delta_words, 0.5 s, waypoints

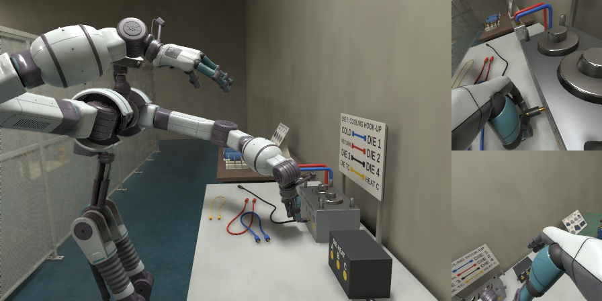R -44 -4 1031, 56 66 50, 67 0 -75, 119, tips 21 -14 152, 30 130 154, 6 130 155. L 284 572 1350, 23 95 -21, 11 -24 -97, 0, tips 24 -45 133, 28 -68 135, 9 -56 79. Base. Camera 619, -1 19 98, 100 3 0

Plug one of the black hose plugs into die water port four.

R right 0t500500500 L right 10 tipaway 0t504477486i505522485m500500500 B500500500
